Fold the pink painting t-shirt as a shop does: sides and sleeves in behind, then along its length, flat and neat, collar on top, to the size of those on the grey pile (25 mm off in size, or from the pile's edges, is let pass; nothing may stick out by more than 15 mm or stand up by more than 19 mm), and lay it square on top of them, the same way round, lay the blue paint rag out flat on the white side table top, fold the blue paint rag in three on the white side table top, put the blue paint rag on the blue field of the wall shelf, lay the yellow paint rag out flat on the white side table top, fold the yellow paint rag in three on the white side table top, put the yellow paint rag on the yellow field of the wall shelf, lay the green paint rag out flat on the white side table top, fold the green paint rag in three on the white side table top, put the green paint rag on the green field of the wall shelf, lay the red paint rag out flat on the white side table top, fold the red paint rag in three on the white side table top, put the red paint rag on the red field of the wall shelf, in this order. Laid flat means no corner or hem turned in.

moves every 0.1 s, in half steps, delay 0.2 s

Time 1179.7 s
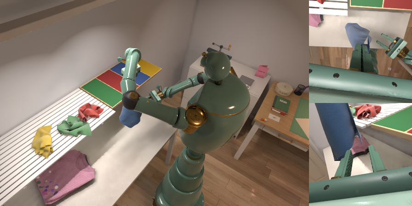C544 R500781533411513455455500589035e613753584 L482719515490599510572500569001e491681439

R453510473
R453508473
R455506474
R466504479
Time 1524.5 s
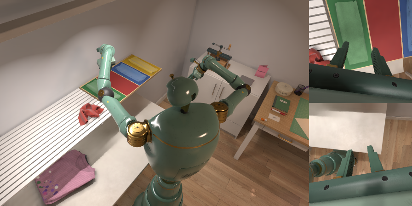C544 R582739559452587515531500595030e666720520 L437732561483594530587500550049e452711481

R499482498 L502482499
L499496498
hold
R501498502
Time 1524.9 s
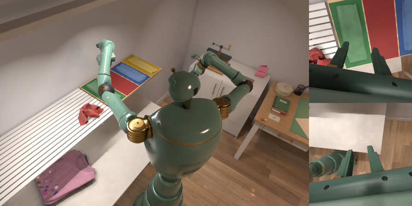C544 R582734559452587515531500595030e667715519 L437726561483594530587500549049e453707481

R502498499
hold
B500498503
B501493513
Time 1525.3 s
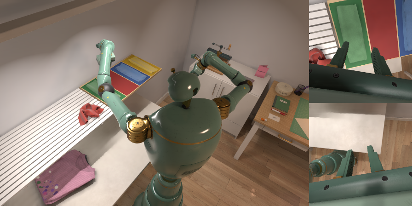C544 R582734559452587515531500595030e666715520 L437727562483594530587500550049e453707481

B503485526
B504477539
B506470551
L506498501 B507464560
